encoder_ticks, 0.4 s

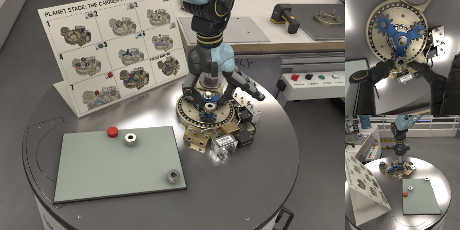R joints -48 43 -13 83 2 46 39, 696 497 93, 18 0 -98, 98 -1 18, 35, tips 0 -30 176, 30 119 162, 0 28 178, -30 125 156. Torso joints 623. Base. Camera 508 -99 584, 10 73 -67, 99 -8 7
1497,2540,1905,2995,2076,2573,2487,35,0,-30,176,30,119,162,0,28,178,-30,125,156,623,0,0,2048

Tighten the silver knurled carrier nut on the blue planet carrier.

1635,2520,2075,3021,2025,2534,2048,35,0,-30,176,30,125,156,0,28,178,-30,125,157,623,0,0,2048
